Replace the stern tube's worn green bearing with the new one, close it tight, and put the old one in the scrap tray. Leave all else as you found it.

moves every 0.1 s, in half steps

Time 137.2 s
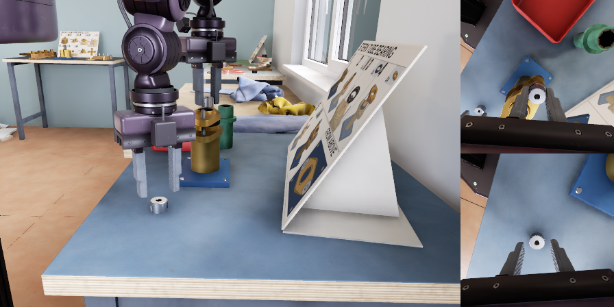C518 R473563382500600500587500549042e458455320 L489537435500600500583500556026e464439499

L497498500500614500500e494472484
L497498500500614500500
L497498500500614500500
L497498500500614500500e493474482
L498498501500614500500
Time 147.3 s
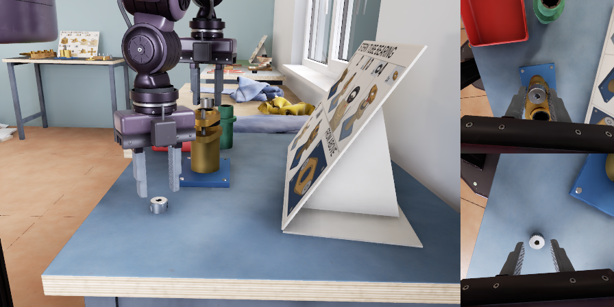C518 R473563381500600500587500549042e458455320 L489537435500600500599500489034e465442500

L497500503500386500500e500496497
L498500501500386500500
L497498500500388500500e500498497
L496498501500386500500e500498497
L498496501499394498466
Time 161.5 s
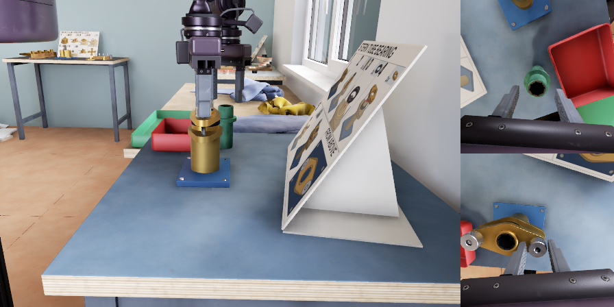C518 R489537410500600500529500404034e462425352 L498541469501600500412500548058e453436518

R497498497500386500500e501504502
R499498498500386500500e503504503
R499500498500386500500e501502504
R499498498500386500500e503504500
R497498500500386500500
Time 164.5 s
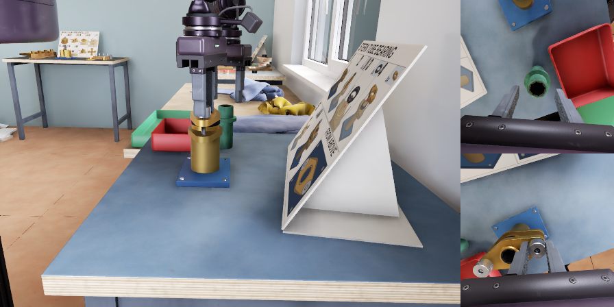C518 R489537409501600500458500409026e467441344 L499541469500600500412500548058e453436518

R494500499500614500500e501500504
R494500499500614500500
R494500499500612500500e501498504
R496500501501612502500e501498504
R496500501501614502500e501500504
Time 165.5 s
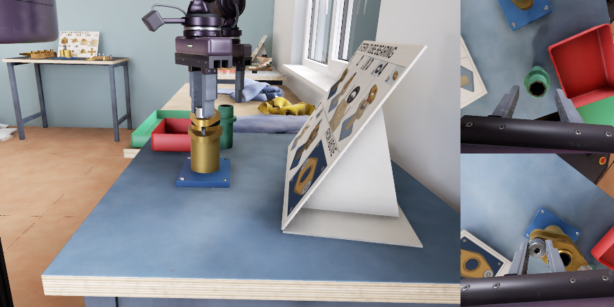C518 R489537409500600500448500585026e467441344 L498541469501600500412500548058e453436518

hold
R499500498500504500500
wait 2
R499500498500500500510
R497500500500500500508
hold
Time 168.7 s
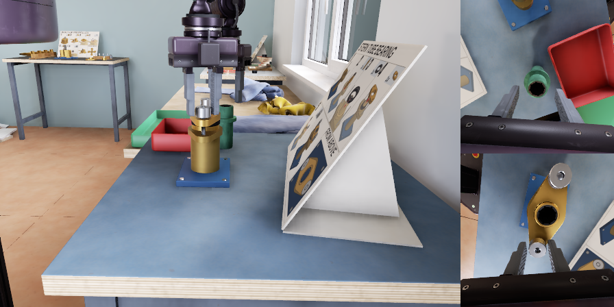C518 R489537409500600500589500545034e461424353 L498541469501600500412500548058e453436518

R497500500500394500466
R497500500500434500500
hold
hold
R497498497500508500500
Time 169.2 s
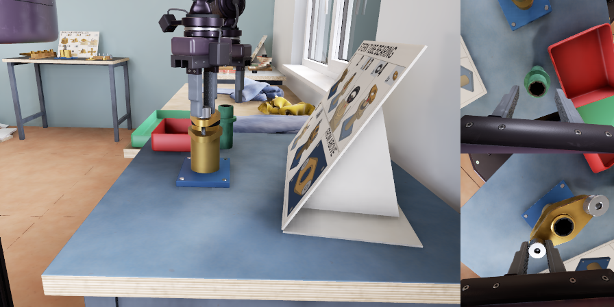C518 R489537410500600500556500583026e461423354 L498541469501600500412500548058e453436518

R497498497500548500500
R496498498500592500500
R496498498502612499500
R496498498502614499500
R496498498500614500500
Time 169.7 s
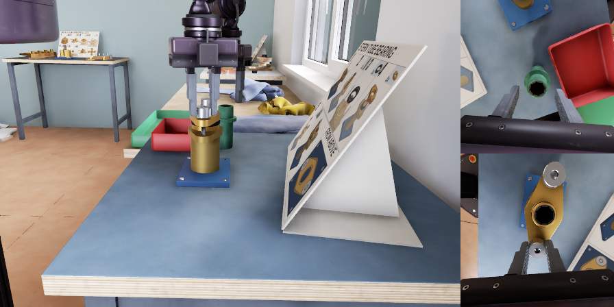C518 R489537410500600500596500528026e464429349 L499541469500600500412500548058e453436518

R496498498500614500500
R496498498502614499500
R496498498500614500500e508526491
R496498498500614500500
R496498498500614500500
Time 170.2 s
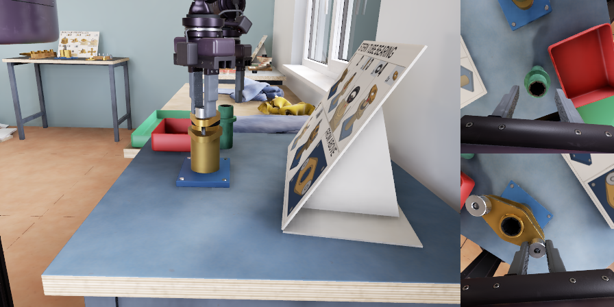C518 R489537410500600500561500421026e466437345 L498541469501600500412500548058e453436518

R496498498500614500500
R496498498500614500500e506522495
R496498498500614500500e503504503
R496498498500614500500e501500502
R496498498500614500500e501502502
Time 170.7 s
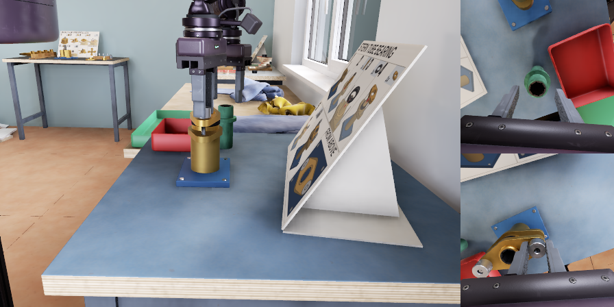C518 R489537409500600500458500409026e467441344 L498541469501600500412500548058e453436518

R496498498500614500500e501500504
R496498498500614500500e503504503
R496498498500614500500e501500504
R496498498500614500500
R496498498500614500500e501500504
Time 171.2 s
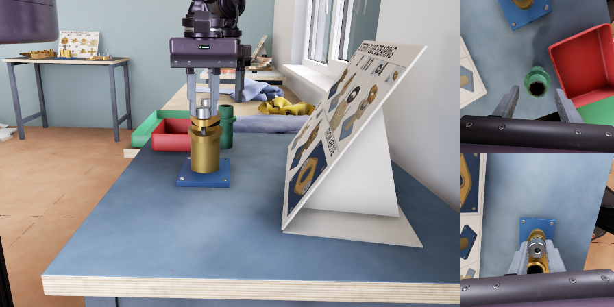C518 R489537409500600500401500484026e467442343 L498541469501600500412500548058e453436518

R497498500500614500500e501496504
R497498500500614500500e501498504
R497498500500614500500e501502502
R497498500500606500510
R497498500500566500508
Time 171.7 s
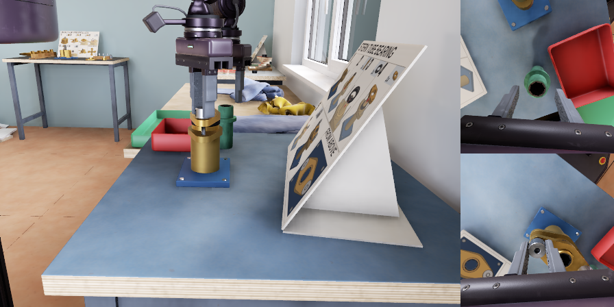C518 R489537409500600500448500585026e467443343 L498541469501600500412500548058e453436518

R497498500500522500500
hold
hold
hold
R497500497500492500500e500494503
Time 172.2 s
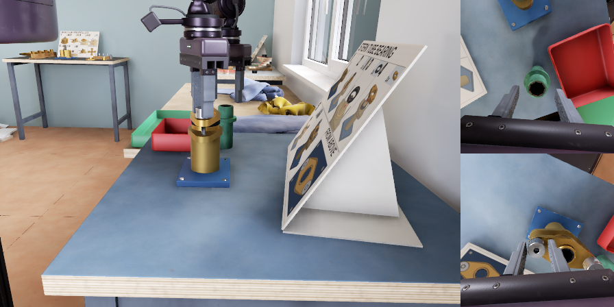C518 R489537410500600500456500590034e468443343 L498541469501600500412500548058e453436518

R497500497500452500500e498484507
R499498498500408500500
R497498500500390500500
R497498500502386499500e493474511
R499500498500386500500
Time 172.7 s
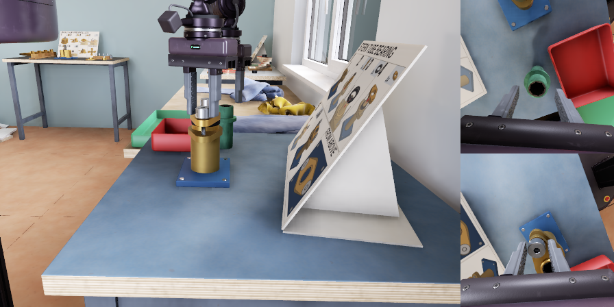C518 R489537410500600500405500531034e466438345 L498541469501600500412500548058e453436518

R499498498500386500500
R497498500500386500500e494474515
R496498498500386500500
R497498500500386500500e491472518
R499498498502386499500
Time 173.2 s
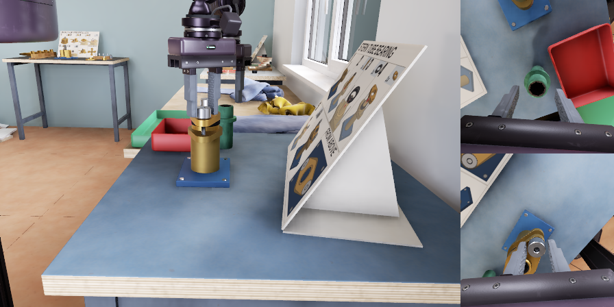C518 R489537410500600500429500430034e464430349 L498541469501600500412500548058e453436518

R499498498502386499500
R497498497500388500500e489472525
R497500497500388500500e494484518
R497498500500386500500e499494508
R497498500500386500500e503504500
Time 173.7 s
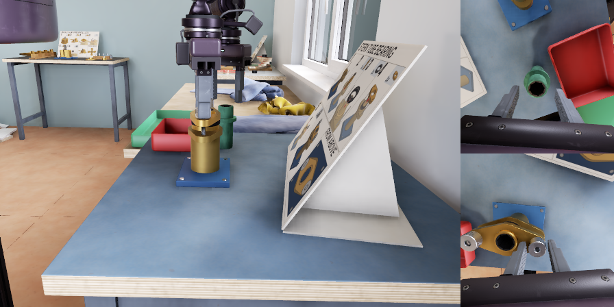C518 R489537409500600500518500402034e462425353 L498541469501600500412500548058e453436518

R499498498502386499500
R499500498502386499500e501502502
R499498498500386500500e504506499
R497500497500386500500e503502503
R499500498500386500500e503504503
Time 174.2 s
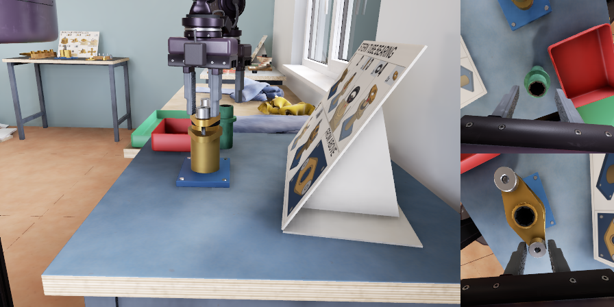C518 R489537409500600500598500481034e462424353 L498541469501600500412500548058e453436518

R497498500500386500500e501502504
R497498500500386500500e501502502
R499498498500386500500e501502502
R497500497500394500500e503504500
R497500497500434500500
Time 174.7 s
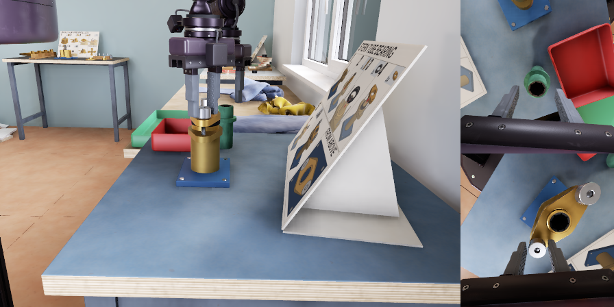C518 R489537409500600500564500577034e462424353 L498541469501600500412500548058e453436518

R497498500500478500500
hold
hold
R497500497500500500466
hold
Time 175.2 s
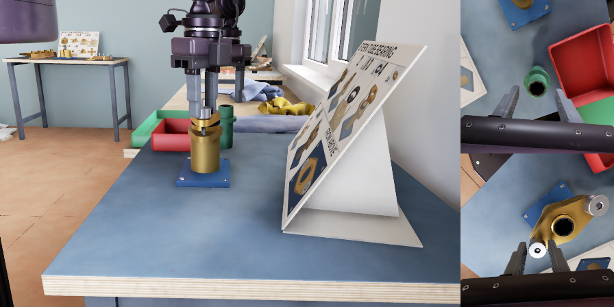C518 R489537409500600500556500583034e462424353 L498541469501600500412500548058e453436518

hold
hold
hold
hold
R496498498500508500500
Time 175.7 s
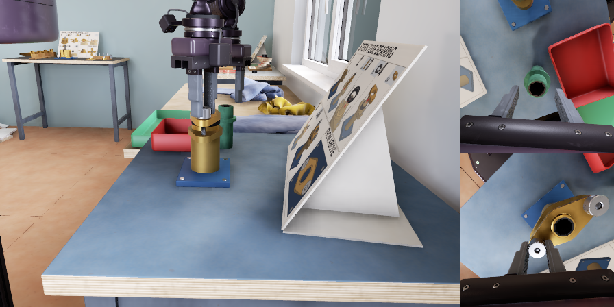C518 R489537410500600500556500583026e462424353 L498541469500600500412500548058e453436518

R496498498500548500500
R496498498500592500500
R496498498500612500500
R496498498500614500500
R496498498500614500500
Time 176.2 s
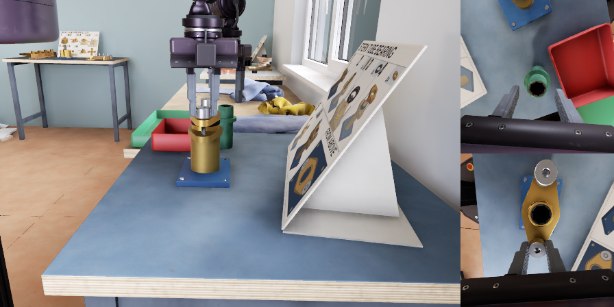C518 R489537410500600500600500508026e464430349 L499541469500600500412500548058e453436518

R496498498500616500500e510528490
R496498498500616500500
R496498498500616500500
R496498498500614500500
R496498498500614500500e508524494
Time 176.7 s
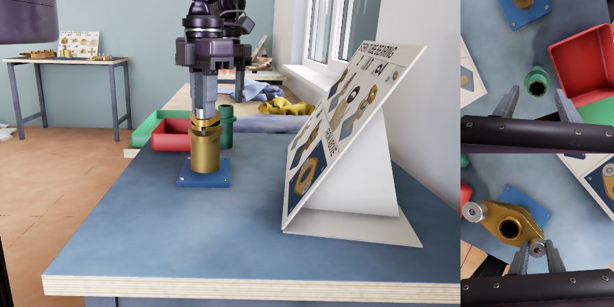C518 R489537410500600500553500415026e466438345 L498541469501600500412500548058e453436518

R496498498500616500500
R496498498500616500500
R496498498500614500500e503506503
R496498498500614500500
R496498498500614500500e501498504
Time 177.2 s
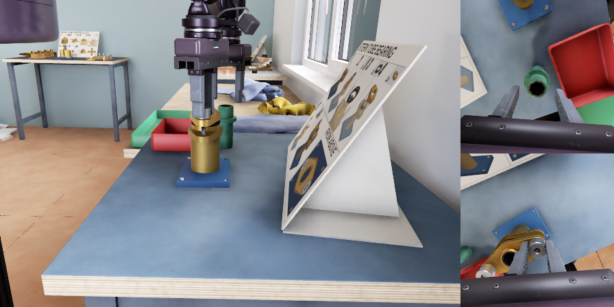C518 R489537409500600500448500414026e467442343 L498541469501600500412500548058e453436518

R496498498500614500500e501498504
R496498498500614500500e501502504
R496498498500614500500e501500504
R496498498500614500500e502504499
R496498498500614500500e501500504
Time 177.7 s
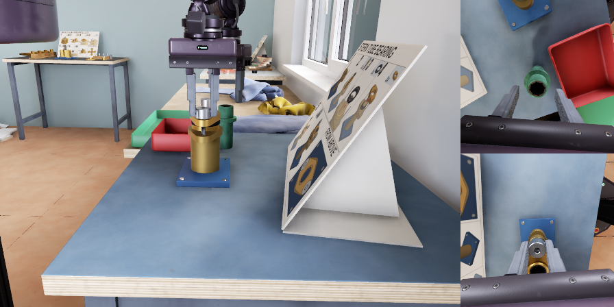C518 R489537409500600500400500495026e467442344 L498541469501600500412500548058e453436518

R496498498500616500500e501504502
R496498498500614500500e501500502
R497498500500614500500e502502499
R497498500500606500510
R497498500500566500508
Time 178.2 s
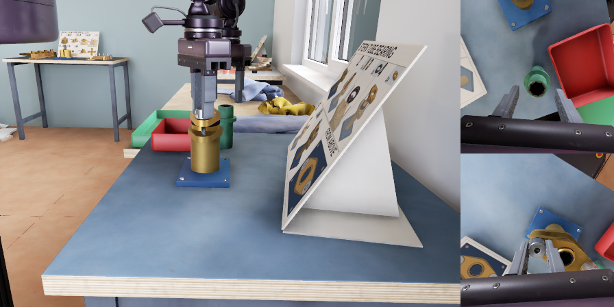C518 R489537409500600500447500585026e467443344 L498541469501600500412500548058e453436518

R496498498502522499500
R496498498500504500500
hold
hold
R499500498502492499500
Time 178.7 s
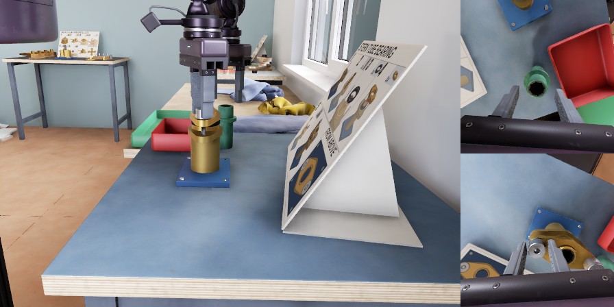C518 R489537409500600500456500590034e468444343 L498541469501600500412500548058e453436518

R499500498502452499500e498486507
R499500498500408500500
R500498500500388500500
R497498500500386500500e495474512
R499498498500386500500
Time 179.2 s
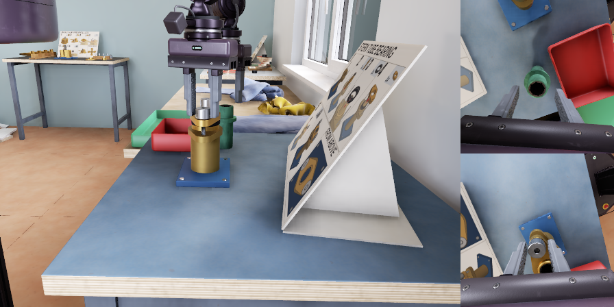C518 R489537409500600500402500521034e466438345 L498541469500600500412500548058e453436518

R497498500500386500500
R499498498502386499500e493472516
R497498500502386499500
R497498500499386498500
R497498497499386498500e493474519
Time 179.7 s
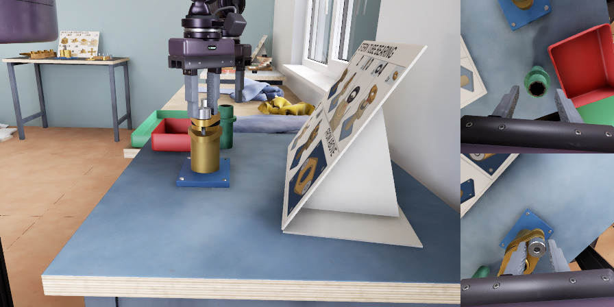C518 R489538410500600500436500423034e464431349 L498541469501600500412500548058e453436518

R499498498500386500500
R497498500500386500500
R499500498500386500500
R499500498500386500500e496490511
R497498500500386500500e500502500
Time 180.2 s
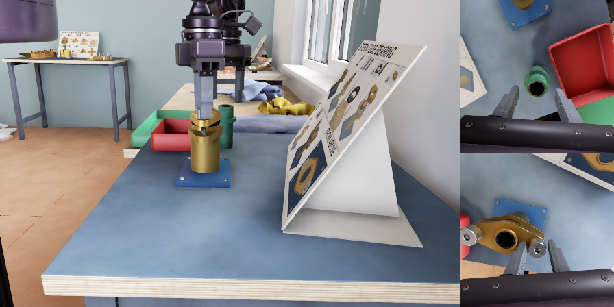C518 R489538410500600500539499408034e462425353 L498541469501600500412500548058e453436518

R496498498500386500500
R497498497500386500500e501502502
R499498498500386500500e504504499
R499500498500386500500e503504500
R499500498500386500500e501504502
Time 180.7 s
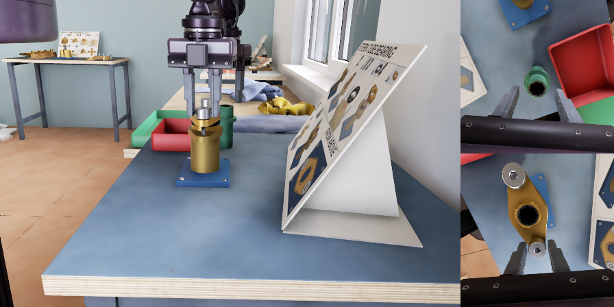C518 R489538409501600500600499492034e462425353 L498541469501600500412500548058e453436518

R496498498500386500500e500500503
R497498500500388500500e503502500
R497498500500386500500
R499500498500394500466
R499498498500434500500
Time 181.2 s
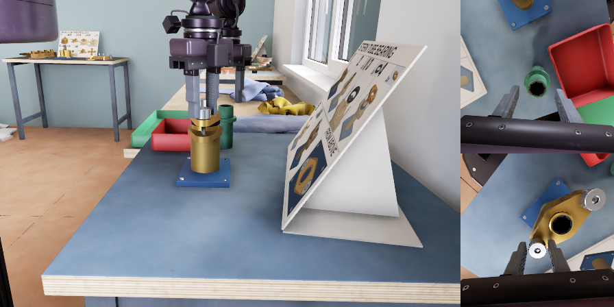C518 R489537410500600500564500577034e461423355 L498541469501600500412500548058e453436518

R499498498500478500500
hold
hold
hold
R496500498500508500500
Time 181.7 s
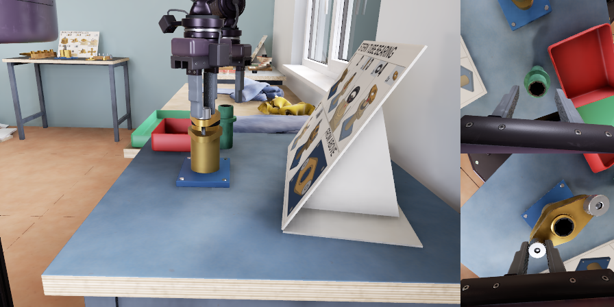C518 R489537410500600500556500583026e461422355 L498541469501600500412500548058e453436518

R496500498500548500500
R496500498500592500500
R496500498500612500500
R496500498500614500500
R496500498500614500500
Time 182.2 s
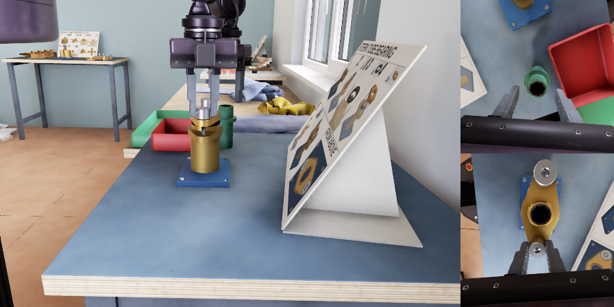C518 R489537410500600500598500518026e463428351 L498541469500600500412500548058e453436518

R496500498500614500500
R496500498500614500500
R496500498500614500500e510528490
R496500498500614500500
R496500498500614500500
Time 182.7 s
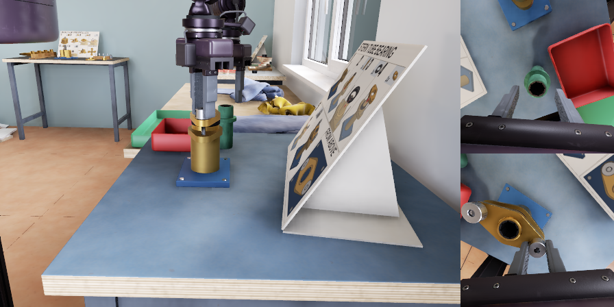C518 R489537410500600500552500415026e466436346 L498541469501600500412500548058e453436518

R496500498500614500500e508526491
R496500498500614500500
R496500498500614500500
R496500498500614500500e503512497
R496500498500614500500e500500500
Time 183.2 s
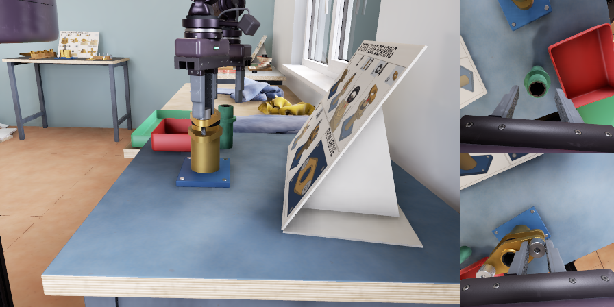C518 R489537409500600500458500409026e467442344 L498541469501600500412500548058e453436518

R496500498500614500500e501504502
R496500498500614500500e501500504
R496500498500614500500
R496500498500614500500e501500504
R496500498500614500500
